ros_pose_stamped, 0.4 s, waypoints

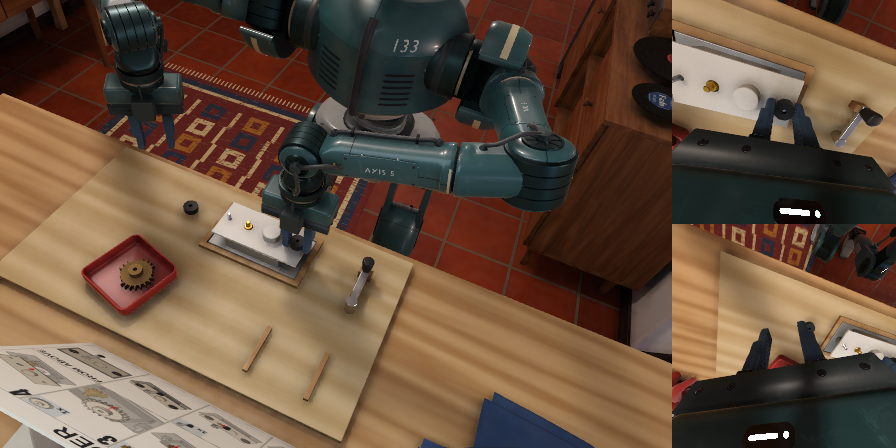R 369 -278 134, 0 0 -100, -53 85 0, 37. L 401 12 62, 0 0 -100, -6 100 0, 25. Base. Camera 875 207 737, -62 -17 -77, -39 91 11
right_pose: {position: {x: 0.3688, y: -0.2782, z: 0.1340}, orientation: {x: 0.276, y: -0.961, z: -0.001, w: 0.002}}
right_gripper: {position: 0.0372}
left_pose: {position: {x: 0.4013, y: 0.0115, z: 0.0619}, orientation: {x: -0.032, y: 0.999, z: 0.000, w: 0.001}}
left_gripper: {position: 0.0250}
base: {forward: 0.0000, left: 0.0000, turn_left: 0.000}

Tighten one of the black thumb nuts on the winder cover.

right_pose: {position: {x: 0.3686, y: -0.2778, z: 0.1345}, orientation: {x: 0.276, y: -0.961, z: -0.001, w: 0.002}}
left_pose: {position: {x: 0.4007, y: 0.0123, z: 0.0619}, orientation: {x: 0.403, y: 0.915, z: -0.001, w: 0.001}}
left_gripper: {position: 0.0201}
base: {forward: -0.0001, left: 0.0001, turn_left: 0.000}
